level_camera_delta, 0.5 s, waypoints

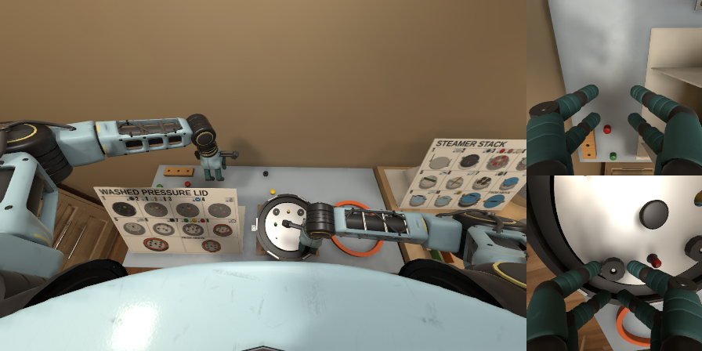R 154 640 111, 8 100 -2, 27 -1 96, 27, tips 18 -21 130, 19 22 130, -19 11 128, -19 -11 128. L -171 574 340, 0 100 0, -3 0 -100, 34, tips 18 25 131, 19 -25 131, -19 -25 131, -19 25 131. Base. Head 0 60. Camera 730, 0 87 49, 100 0 0

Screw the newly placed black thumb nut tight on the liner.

R501501503499475500485t500508498i500490498m500496500r500504500 L500500500500500500499t500501500i500500500m500500500r500500500 B500500500
